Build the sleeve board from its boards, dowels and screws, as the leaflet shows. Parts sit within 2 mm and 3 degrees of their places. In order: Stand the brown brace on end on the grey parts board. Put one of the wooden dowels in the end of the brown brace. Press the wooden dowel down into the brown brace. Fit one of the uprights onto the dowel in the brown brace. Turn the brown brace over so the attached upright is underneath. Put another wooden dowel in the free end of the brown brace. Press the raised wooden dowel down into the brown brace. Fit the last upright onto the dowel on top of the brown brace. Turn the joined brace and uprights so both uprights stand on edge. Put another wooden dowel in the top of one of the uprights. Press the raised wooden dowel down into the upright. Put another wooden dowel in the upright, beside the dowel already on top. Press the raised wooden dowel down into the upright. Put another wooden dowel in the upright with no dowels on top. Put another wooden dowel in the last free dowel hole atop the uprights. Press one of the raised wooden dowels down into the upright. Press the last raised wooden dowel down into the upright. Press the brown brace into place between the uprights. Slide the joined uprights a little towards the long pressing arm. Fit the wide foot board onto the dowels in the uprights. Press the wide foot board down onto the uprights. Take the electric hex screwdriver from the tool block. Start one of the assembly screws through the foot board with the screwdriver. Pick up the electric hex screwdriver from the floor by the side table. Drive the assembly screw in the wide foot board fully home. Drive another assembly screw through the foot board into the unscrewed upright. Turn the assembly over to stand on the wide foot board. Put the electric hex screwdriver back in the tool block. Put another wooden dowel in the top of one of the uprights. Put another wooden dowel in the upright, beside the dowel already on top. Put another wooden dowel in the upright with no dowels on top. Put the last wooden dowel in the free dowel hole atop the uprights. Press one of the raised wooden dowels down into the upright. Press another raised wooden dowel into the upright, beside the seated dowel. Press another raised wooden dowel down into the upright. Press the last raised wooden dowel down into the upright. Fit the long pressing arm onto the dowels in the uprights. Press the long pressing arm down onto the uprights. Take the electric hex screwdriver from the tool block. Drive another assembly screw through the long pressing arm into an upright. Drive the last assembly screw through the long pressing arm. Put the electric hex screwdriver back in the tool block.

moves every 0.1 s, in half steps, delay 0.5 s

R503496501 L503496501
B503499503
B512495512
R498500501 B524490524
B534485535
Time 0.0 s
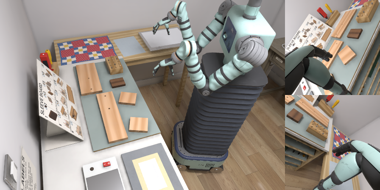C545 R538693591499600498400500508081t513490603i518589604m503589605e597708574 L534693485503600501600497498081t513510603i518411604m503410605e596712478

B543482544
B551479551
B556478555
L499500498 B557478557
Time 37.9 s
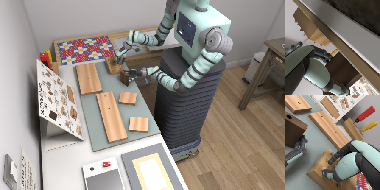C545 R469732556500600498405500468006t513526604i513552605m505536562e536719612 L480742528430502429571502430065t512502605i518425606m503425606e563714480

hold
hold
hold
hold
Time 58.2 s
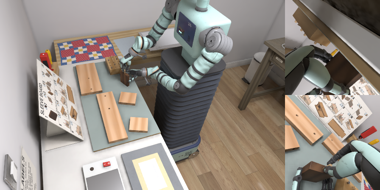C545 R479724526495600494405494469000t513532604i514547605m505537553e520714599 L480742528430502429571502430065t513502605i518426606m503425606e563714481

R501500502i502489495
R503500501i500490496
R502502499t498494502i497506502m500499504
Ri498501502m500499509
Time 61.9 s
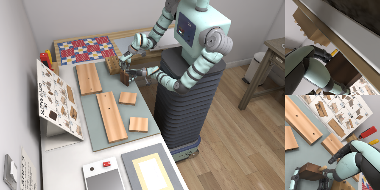C545 R478719527500600498405499468008t512525605i513554605m505537562e520714593 L480742528430502429571502430065t513502605i517425606m503425606e563714481

R502498499499502498500t500506500i500494500
R501500497i501494500
Rt500506500i501494500
R502500499t500505500i501494500
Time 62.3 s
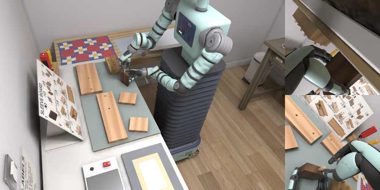C545 R478719527500600498405499468008t512525605i513554605m505537562e519714593 L480742528430502429571502430065t513502605i517425606m503425606e563714480

Rt500505500i501494500 Lt500476500
R502498499t500504499
Rt501507498i501493498
Rt501513495i502487495m500500498
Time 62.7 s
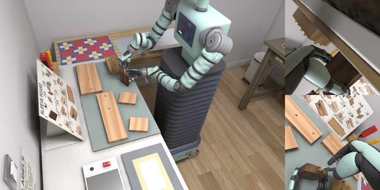C545 R478719526501600498405500469000t513530605i513548606m505537562e519714593 L480742528430502429571502430065t513502605i517425606m503425606e563714480

Rt502519491i503480490m500500497
Rt503520491i504479490
Rm500500497
Rt504519492m500500497
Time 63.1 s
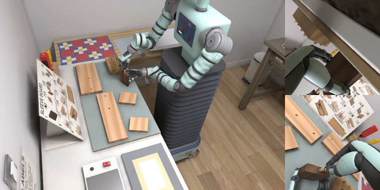C545 R478720526501600498405500469000t513534605i514544606m505537562e519714593 L480742528430502429571502430065t513502605i517425606m503425606e563714480

hold
Rt505515494i503486493m500500497
Rt505509498i501492497
Rt506511497i502491496
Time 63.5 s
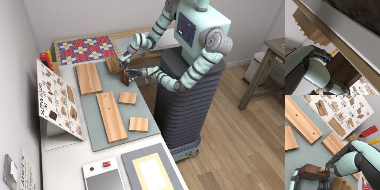C545 R478720526501600498405500469000t510536604i515541605m505537559e519714593 L480742528430502429571502430065t513502605i517425606m503425606e563714480

Rt506521491i504481490m500501499
Rt505517494i503484493m500501499
R502498499t505517493i502484492
R502500499t507513495i502487494
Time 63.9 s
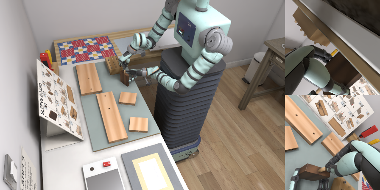C545 R478720526501600498405500469000t509536604i514541605m506537556e519714593 L480742528430502429571502430065t513502605i517425606m503425606e563714480

R503502501t506497502i499504502m500499502 Lt499476500
R503502501m500499505
R502502499m500499506
R502502499m500500505
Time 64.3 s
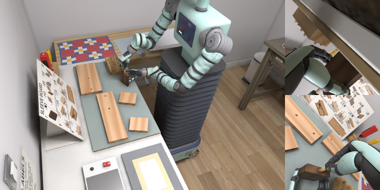C545 R478720526501600498405500469000t507540603i515538604m505538554e519714593 L480742528430502429571502430065t513502605i517425606m503425606e563714480

R503502501m500500503
R503504501m500500502
R503506501
R503506501
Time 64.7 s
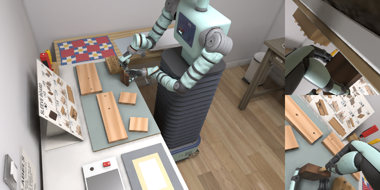C545 R478721526501600498405500469000t507536604i515540604m505537557e519714593 L480742528430502429571502430065t512502605i517425606m503425606e563714480

R503508498
R503508498t508522491i504481490m500500498
R503508498t508523491m500500497
R504508500t508522491i504481490
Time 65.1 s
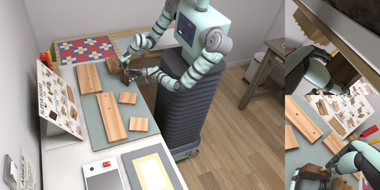C545 R478721526500600498405500469000t507536605i515540604m505536561e519714594 L480742528430502429571502430065t512502605i517425606m503425606e563714480

R504508500m500500497
R503504501t506494502i499510503
R501502502i498511504
R501504502m500499500
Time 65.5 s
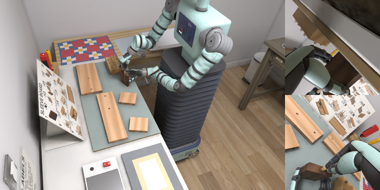C545 R478722526500600498405500469000t506540603i515537604m505537561e519714594 L480742528430502429571502430065t512503604i517426606m503425605e563714480

R502504499t507512495i501491496m500499499
R502502499t507513494i502490495m500500497
R502502499t507508497i501495498m500500497
R503502501t505493503i498510504m500499498
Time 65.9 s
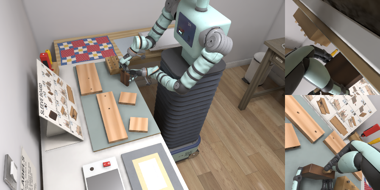C545 R478724526501600498405500469000t507543602i516533601m505538559e519714595 L480742528430502429571502430065t511503604i517426606m503425605e563714481

R503502501i498510504m500499501
Rm500499503
Rm500499503
Rm500499503
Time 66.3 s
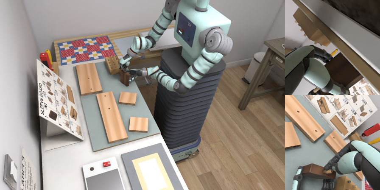C545 R478725526501600498405500469000t508545601i516532601m505538558e519714596 L480742528430502429571502430065t511503604i517426606m503425605e563714480

hold
hold
R503496501t506492503m500500502
R503492501t506489504i498512504
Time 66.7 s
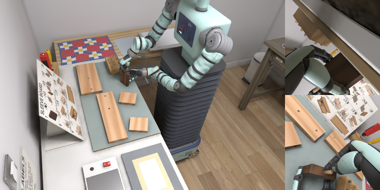C545 R478726526501600498405500469000t507544601i516534602m505537559e519714596 L480742528430502429571502430065t512503604i517426606m503425605e563714480

R503486501t505484503i497517503 Lt502475500i500516499
R502482499t505483503i497518503
R502478499t506485503m500500501
R503474501499500503500
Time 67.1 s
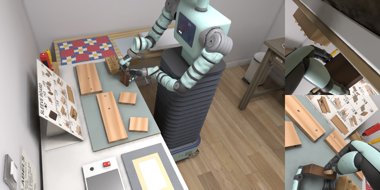C545 R478726526501600498405500469000t507544601i516534602m505537560e519714596 L480742528430502429571502430065t512503604i517426606m503425605e563714480

R503472501497500506500t503493502e496496500
R504474502493500509500t501495501
R505478504489500516500t500498500i500501500
R505482504487500521500
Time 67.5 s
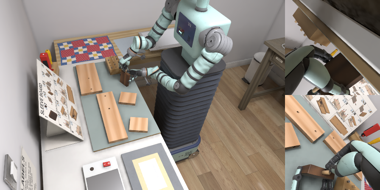C545 R478723526501600498405500469000t510533603i514547605m505537562e520714595 L480742528430502429571502430065t513503604i517426606m503425605e563714480

R507484505485500522500
R507486505484500521500
R505490504487500517500
R504492502490500515500
